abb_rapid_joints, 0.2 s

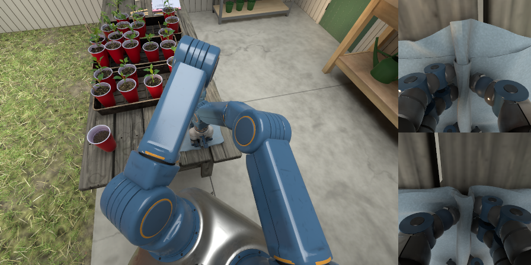R joints -38 89 9 64 -35 46 -64, 394 252 773, 0 0 -100, -68 73 0, 12, tips 0 -17 115, 15 17 117, -15 17 117. L joints -1 62 -35 92 27 27 93, 481 329 773, 0 0 -100, 68 -74 0, 12, tips 0 16 116, 15 -19 117, -15 -18 117. Torso joints 201. Camera 37 36 1521, 44 28 -85, 54 -84 0
T_ROB_R: MoveAbsJ [-38.5,88.7,9.4,64.3,-35.2,46.4,-64.1], vmax, fine, tool0;
T_ROB_R: g_MoveTo 11.6;
T_ROB_R: Set_thumb [0.0,-17.0,115.4];
T_ROB_R: Set_index [15.4,17.1,117.3];
T_ROB_R: Set_middle [-15.4,17.2,117.3];
T_ROB_L: MoveAbsJ [-0.5,62.4,-35.3,91.7,26.6,27.2,93.3], vmax, fine, tool0;
T_ROB_L: g_MoveTo 12.1;
T_ROB_L: Set_thumb [0.0,16.1,115.5];
T_ROB_L: Set_index [15.5,-19.3,117.4];
T_ROB_L: Set_middle [-15.1,-17.8,117.5];
Set_torso [201.3];

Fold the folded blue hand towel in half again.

T_ROB_R: MoveAbsJ [-38.1,89.2,9.3,64.0,-35.3,46.4,-64.5], vmax, fine, tool0;
T_ROB_R: g_MoveTo 4.5;
T_ROB_R: Set_thumb [0.0,-14.5,116.5];
T_ROB_R: Set_index [15.4,12.1,118.3];
T_ROB_R: Set_middle [-15.4,12.2,118.3];
T_ROB_L: MoveAbsJ [-0.4,63.2,-35.2,91.0,26.7,27.4,93.6], vmax, fine, tool0;
T_ROB_L: g_MoveTo 5.7;
T_ROB_L: Set_thumb [0.0,13.9,115.7];
T_ROB_L: Set_index [15.5,-14.3,117.4];
T_ROB_L: Set_middle [-15.1,-12.8,117.5];
